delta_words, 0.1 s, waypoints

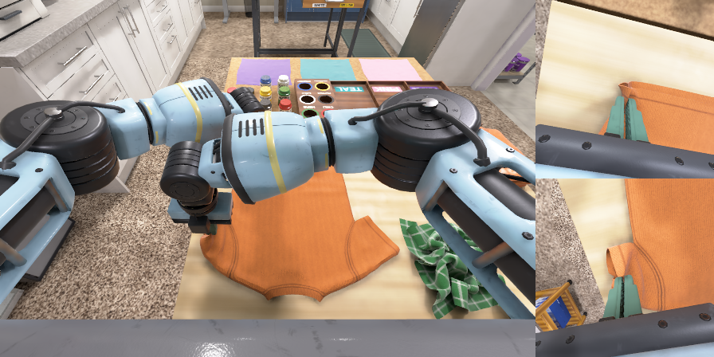R -130 464 207, -5 100 0, 100 5 0, 2. L -55 487 471, -3 96 29, 100 3 0, 5. Base. Head 0 53. Camera 1272, 0 80 60, 100 0 0

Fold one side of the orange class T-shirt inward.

R right 37 up 40 tipleft 5 close 2 L right 11 up 15 tipaway 3 tipleft 3 open 1 B500500500 E500501
